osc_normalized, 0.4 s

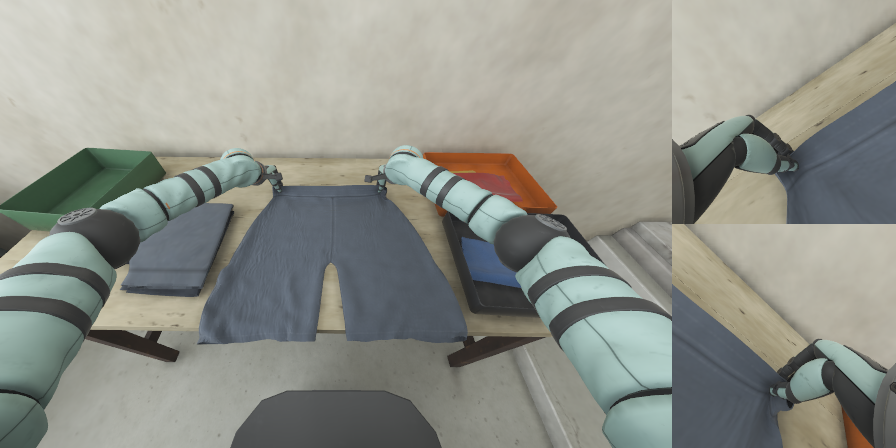R 727 -143 832, 8 7 -99, 100 -6 7, 0, tips 13 32 105, 17 42 105, 2 38 105. L 728 184 832, 9 -23 -97, -99 -7 -7, 0, tips 12 -33 106, 18 -43 106, 3 -43 106. Base. Head 0 40. Camera 169 0 1320, 64 0 -77, 0 -100 0

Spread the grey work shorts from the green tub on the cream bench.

[0.022, 0.008, -0.056, 0.001, 0.152, -0.029, 1.00, 0.000, 0.000, 0.000, 0.000, 0.000, 0.000, 0.000, 0.000, 0.000, 0.017, -0.006, -0.055, 0.057, 0.155, 0.025, 1.00, 0.000, 0.000, 0.000, 0.000, 0.000, 0.000, 0.000, 0.000, 0.000, 0.000, 0.000, 0.000, 0.000, 0.000]
